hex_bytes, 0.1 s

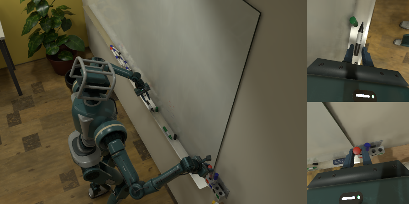R 339 1466 922, 67 67 33, 44 0 -90, 23. L -10 1689 1659, 39 91 -16, -86 29 -41, 25. Base. Camera 2519, 2 72 69, 100 -2 0

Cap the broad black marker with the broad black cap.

7D17F58207FD81D7FEFFF7D680489F800800800C65800800800
